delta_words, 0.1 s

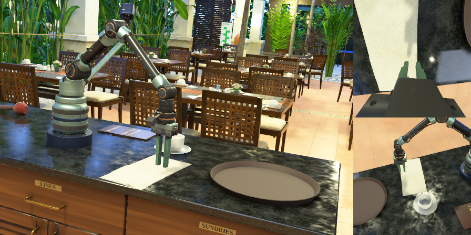R -12 443 1312, 0 100 0, 81 0 -59, 20. Camera 492, 2 21 98, 100 -8 0

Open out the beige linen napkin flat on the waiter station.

R right 11 down 17 away 9 ccw 5
